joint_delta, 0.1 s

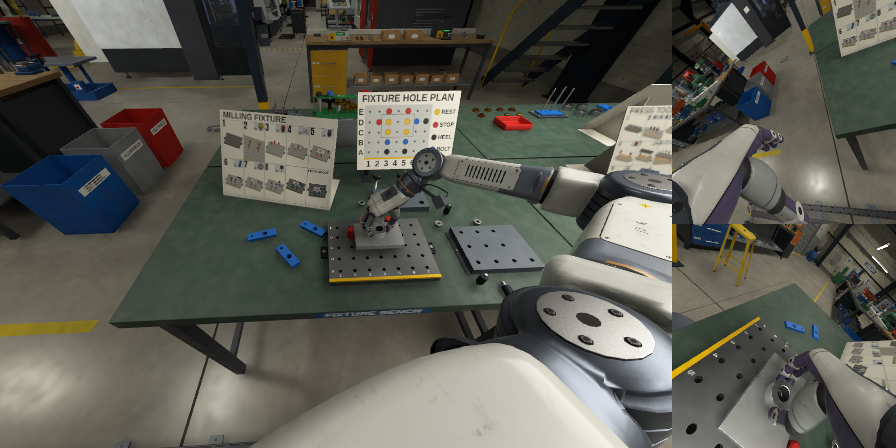R joints 67 82 -79 104 118 -58 -63, 450 -351 930, 1 1 -100, 30 95 1, 34, tips 15 21 124, 24 70 126, 6 70 125, -10 43 56, -22 42 51. L joints -9 75 46 119 80 -94 18, 412 463 1136, 0 0 -100, -100 0 0, 96, tips 15 12 123, 21 -106 124, 4 -106 125, -13 -107 122, -28 -104 102. Torso joints 704. Base. Head -28 47. Camera 121 -38 1416, 61 -32 -73, -47 -88 0

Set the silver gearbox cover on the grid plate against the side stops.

R502498502499499498503485t501520495i498488496m500490496r500500500l500500500 L500499500499500500499500
